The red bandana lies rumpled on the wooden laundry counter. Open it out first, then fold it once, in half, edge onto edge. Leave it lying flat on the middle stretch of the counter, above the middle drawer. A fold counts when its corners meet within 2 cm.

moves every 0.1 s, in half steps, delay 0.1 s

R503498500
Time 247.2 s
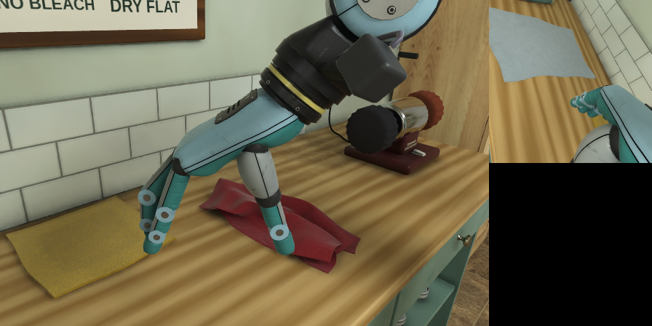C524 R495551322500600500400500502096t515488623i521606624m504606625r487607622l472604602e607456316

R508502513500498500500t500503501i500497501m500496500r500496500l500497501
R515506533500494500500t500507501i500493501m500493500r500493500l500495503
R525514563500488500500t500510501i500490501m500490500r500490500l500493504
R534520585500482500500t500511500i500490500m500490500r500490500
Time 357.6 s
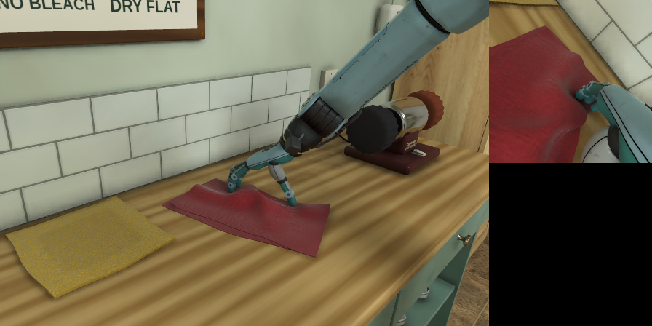C524 R512601438500600500409500540096t516474615i521618615m504622616r487616616l471613596e588486379

R501448498r500499501l500499501
R503416500t500497498i500502499m500501499r500505496l500505496
R500400497t500496498m500502499r500506496
R501416498t500496498r500505496
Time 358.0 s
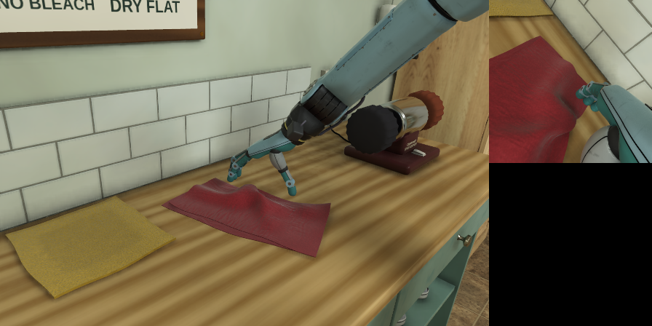C524 R512592439498600500408499540096t515475616i521620615m504620616r487618615l471616594e588482375

R501450498
hold
hold
hold
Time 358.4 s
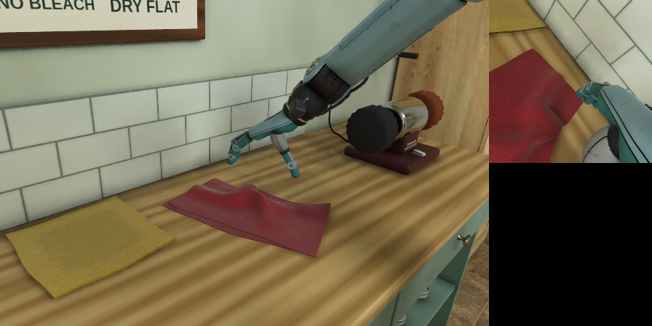C524 R512584439498600500408498540096t515473614i521621615m504621616r487621612l471618592e588478369

R501482498
R500468497500500497500
R500468497
hold
hold
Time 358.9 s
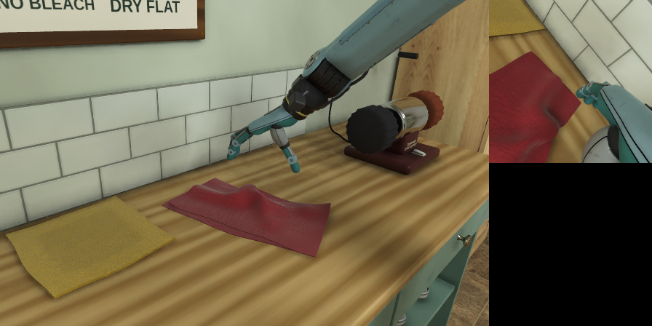C524 R512581438499600500408499540096t515473614i521621615m504621616r487621612l471618592e587477367

hold
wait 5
Rt505503502i500501499m500501500
R501498498t532522506i501508496m500505499r500502499
Rt557553499i503515490m500515497r499508497l498501499
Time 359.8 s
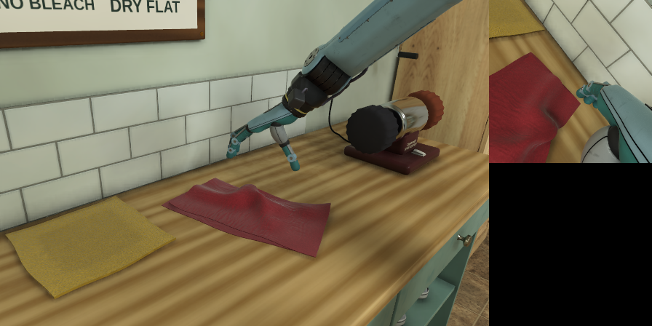C524 R512580438500600500408500540096t526478617i521623613m504623616r487622612l471618592e587476366

Rt558580480i504513491m501523493r497513493l494503496
Rt527593462i504513488m501525487r496518488l491504495
Rt486580461r497513491l491504495
Rt474548476i502506493r498507495
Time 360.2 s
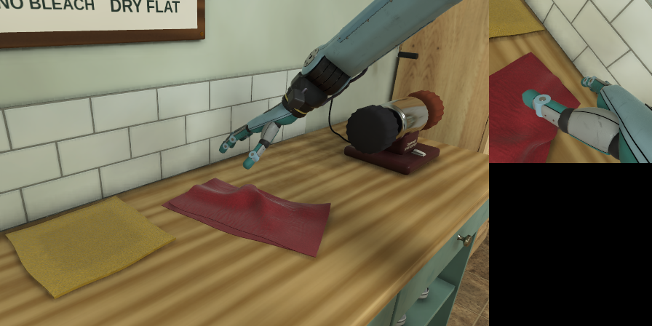C524 R512580438500600500408500540060t585570590i526639601m504649606r484639602l465619590e587476366

Rt480520492i501503497m500502498r499503498
Rt490506498r499502498l499502497
R503506492504502505500t494503500l499502497
R506524485507504515500t496502499
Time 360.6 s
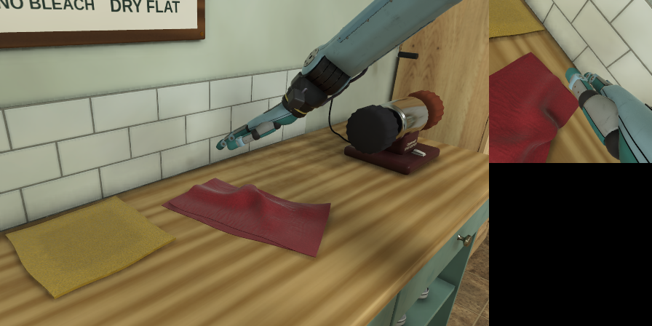C524 R512580438500600500408500540031t558602575i527644597m504653602r482644598l461621588e587476366

R510536480510506520500
R511536481509504519500
R510530480508504513500
R507536480506502509500
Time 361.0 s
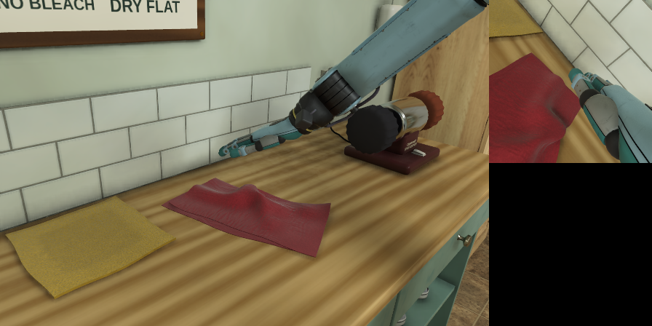C524 R512586436490599505410488542030t555604574i527644597m504653602r482645598l460621588e597478373

R507528480504504511500e631574602
R510526480505504514500e659612622
R514520481509504519500
R513524480512504524500
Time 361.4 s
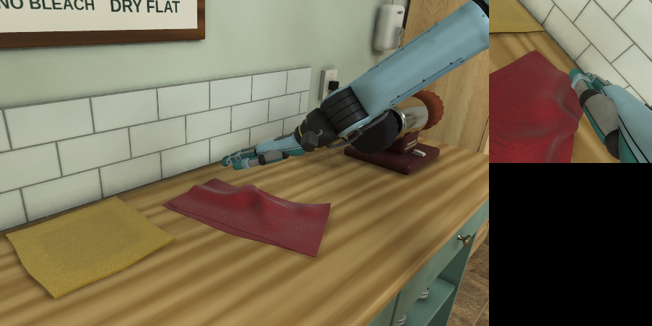C524 R514593433484598508412482544030t555604574i527644597m504653602r482645598l460621588e617488389

R510530480514506528500
R507538478514508528500
R501548481512506524500
R494558488508504516500
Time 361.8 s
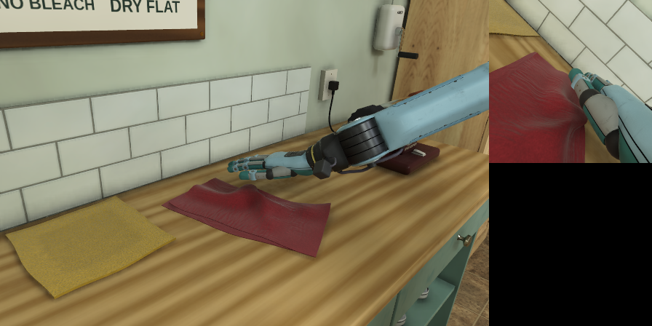C524 R515598430470594517418466545030t555604574i527644597m504653602r482645598l460621588e641517406

R491558496504502511500
R488552499504500505500
R493534500
hold
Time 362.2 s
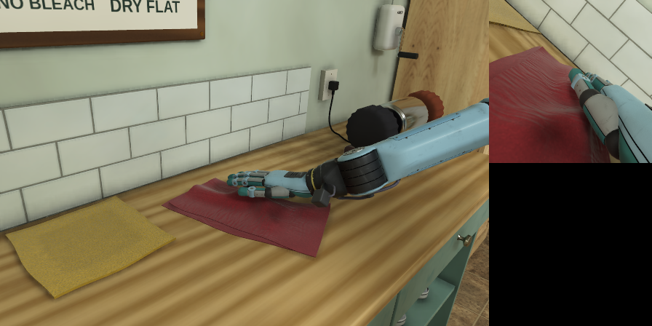C524 R513608430465591520420459545030t555604574i527644597m504653602r482645598l460621588e645537413

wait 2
R501498498
hold
R499502502499500502500
R496508502500500503500e499526504
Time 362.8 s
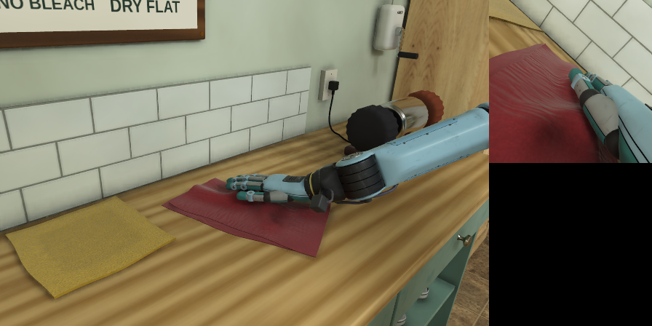C524 R513609430465591520420459545030t555604574i527644597m504653602r482645598l460621588e644539413

R492512504e498530506
R492514504e498530506
R492512504500498503500e496524505
R492512504e496524505
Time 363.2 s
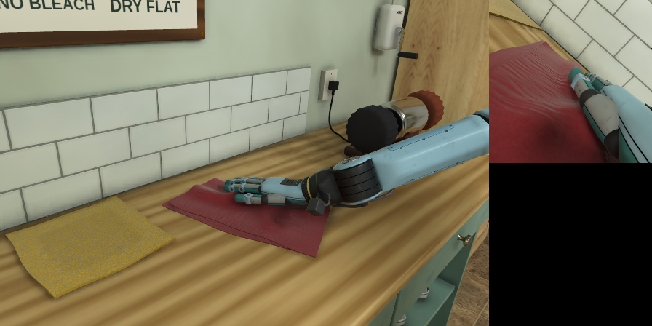C524 R512612431464591520421458545030t555604574i527644597m504653602r482645598l460621588e644543414

R493508502
R497504500
hold
hold
